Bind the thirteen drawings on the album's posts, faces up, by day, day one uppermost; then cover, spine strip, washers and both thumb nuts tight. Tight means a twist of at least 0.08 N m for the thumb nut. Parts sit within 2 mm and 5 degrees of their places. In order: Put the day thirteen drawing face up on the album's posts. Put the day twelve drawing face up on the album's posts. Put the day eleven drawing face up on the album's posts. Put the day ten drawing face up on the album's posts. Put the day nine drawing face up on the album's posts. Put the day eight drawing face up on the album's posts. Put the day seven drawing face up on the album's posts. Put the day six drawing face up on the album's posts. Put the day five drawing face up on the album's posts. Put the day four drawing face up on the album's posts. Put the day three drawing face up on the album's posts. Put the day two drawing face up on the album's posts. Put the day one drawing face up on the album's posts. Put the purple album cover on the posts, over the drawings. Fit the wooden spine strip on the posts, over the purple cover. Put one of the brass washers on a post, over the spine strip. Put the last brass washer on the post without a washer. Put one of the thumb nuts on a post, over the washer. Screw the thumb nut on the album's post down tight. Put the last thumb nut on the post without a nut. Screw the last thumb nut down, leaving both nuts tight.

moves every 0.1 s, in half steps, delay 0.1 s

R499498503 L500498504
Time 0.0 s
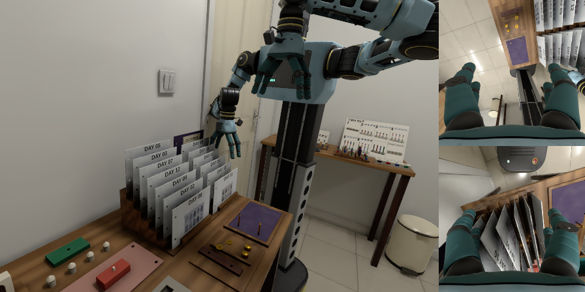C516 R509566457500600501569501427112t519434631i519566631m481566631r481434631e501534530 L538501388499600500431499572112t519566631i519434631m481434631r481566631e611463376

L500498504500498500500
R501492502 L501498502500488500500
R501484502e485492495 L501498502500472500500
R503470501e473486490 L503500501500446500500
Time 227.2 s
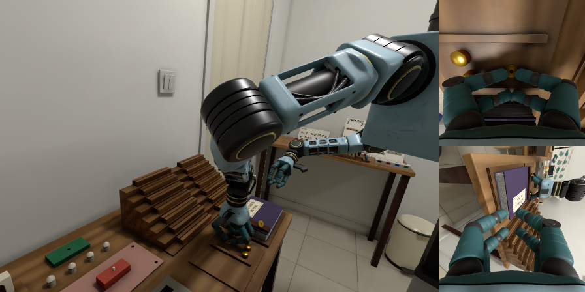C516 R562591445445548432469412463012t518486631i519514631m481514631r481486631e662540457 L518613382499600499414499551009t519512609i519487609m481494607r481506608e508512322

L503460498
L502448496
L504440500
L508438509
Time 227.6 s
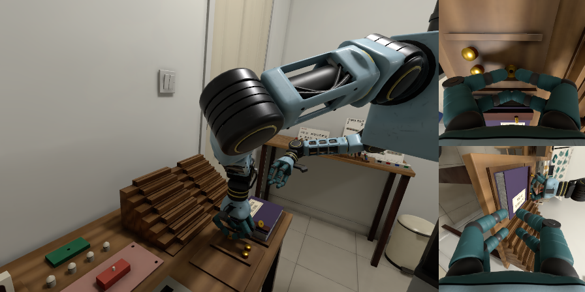C516 R562590445445548432469412463012t518486631i519514631m481514631r481486631e662540457 L518607382499600499414499551009t519512609i519486609m481494607r481506608e508509320

L517442525
L529456550
L543470572t500498499i500503498m500503499r500497499
L548482590
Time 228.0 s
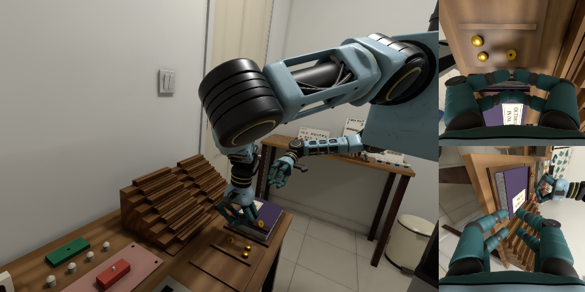C516 R562590445445548432469412463012t518486631i519514631m481514631r481486631e662540457 L521599386499600499414499551003t519509608i519490607m481494607r481506608e507506320

L495504484t500496501i500503502m500502501r500498501
Lm500502501r500498501
hold
Lt500499501i500502501m500501500r500499500
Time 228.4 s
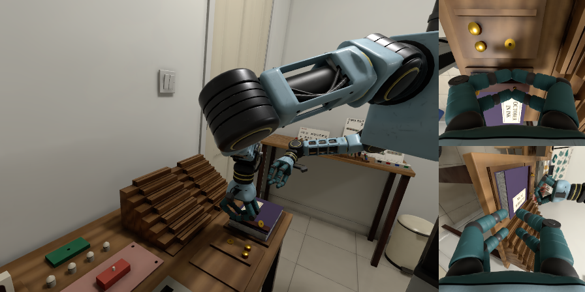C516 R562591445445548432469412463012t518486631i519514631m481514631r481486631e662540457 L521599388499600499414500551000t519506609i519492609m481493609r481506610e507509322

Lt500498499i500502499m500504498r500496498
Lt500498498i500503498m500504497r500496497
L500498496t500502499i500499499m500500498r500500498
L497500488t500508500i500493500m500493499r500507499
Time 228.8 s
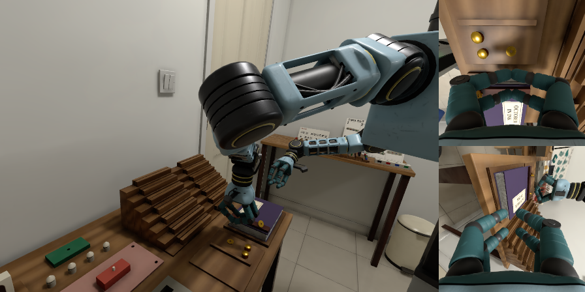C516 R562591445445548432469412463012t518486631i519514631m481514631r481486631e662540457 L521599386499600499414499551000t519505609i519493609m481494610r481506610e507507320

L494506478t500511500i500490500m500489499r500511499
L489514474
L489526474m500494500r500506500
L491536480
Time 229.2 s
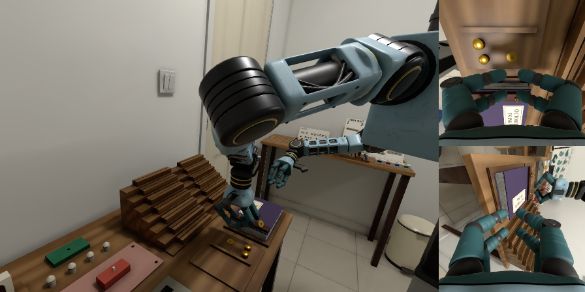C516 R562590445445548432469412463012t518486631i519514631m481514631r481486631e662540457 L519600383499600499414499551016t519516609i519484609m481485609r481515609e507505319

L495546487
L499550494
L501548497
L500540500
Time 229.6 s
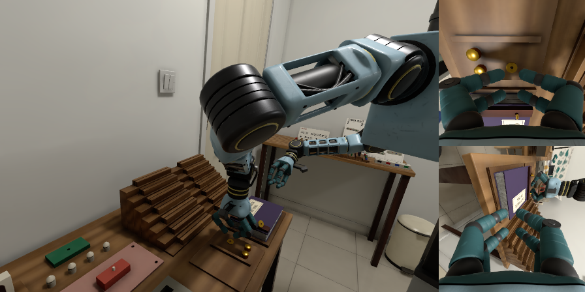C516 R562590445445548432469412463012t518486631i519514631m481514631r481486631e662540457 L518607381499600499414500551018t519517609i519483609m481483609r481517609e508507319

L502526499
L502514499
L503506498
hold
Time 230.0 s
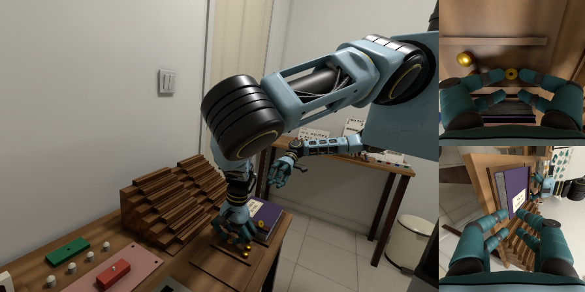C516 R562590445445548432469412463012t518486631i519514631m481514631r481486631e662540457 L518612381499600499414500551018t519517609i519483609m481483609r481517609e508511321

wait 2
L503498501
L504500502
L506500506
L509502507
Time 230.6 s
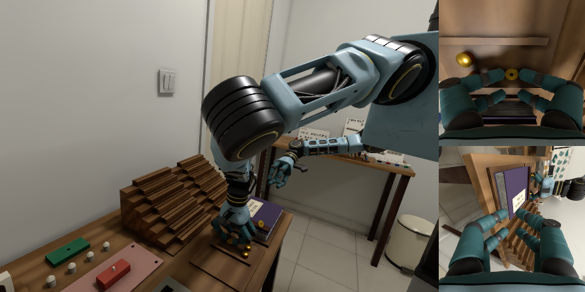C516 R562591445445548432469412463012t518486631i519514631m481514631r481486631e662540457 L518612381499600499414499551018t519517609i519483609m481483609r481517609e508511321

L509502507
hold
Lt500495500i500505500m500505500r500495500
L504500502
